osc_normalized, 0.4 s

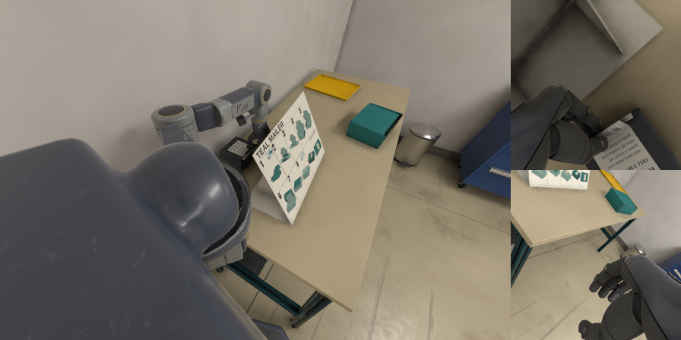R 347 -222 1024, 8 9 -99, 64 76 12, 39, tips 15 20 125, 21 74 125, 4 74 125, -12 75 122, -27 77 109. L 391 611 950, -24 51 -83, -36 74 56, 0, tips 15 -38 125, 21 -52 126, 4 -52 126, -13 -51 121, -28 -52 109. Base. Head 58 47. Camera 75 68 1497, 36 58 -73, 85 -53 0

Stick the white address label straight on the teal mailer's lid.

[0.000, 0.000, 0.000, 0.000, 0.000, 0.000, 0.17, 0.000, 0.000, 0.000, 0.000, 0.000, 0.000, 0.000, 0.000, 0.000, 0.000, 0.000, 0.000, 0.000, 0.000, 0.000, 0.018, -0.037, 0.102, 0.000, 0.000, 0.000, 1.00, 0.032, -0.200, -0.112, -0.012, 0.119, -0.060, 0.006, 0.049, -0.037, 0.000, 0.024, 0.000, 0.000, 0.024, 0.000, 0.000, 0.000, 0.000, 0.000, 0.000]
